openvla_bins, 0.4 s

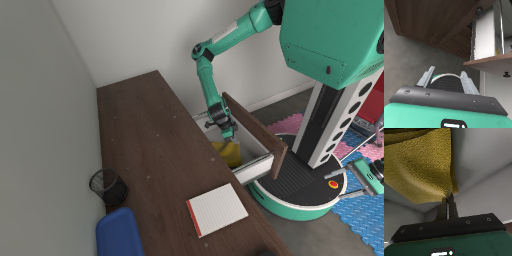R 223 66 929, 52 67 54, 14 -69 71, 5. L 518 210 656, -57 54 62, -41 -84 35, 66. Camera 1342, -12 -72 -68

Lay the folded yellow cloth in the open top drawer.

130 138 137 128 128 128 16 128 128 128 128 128 128 153
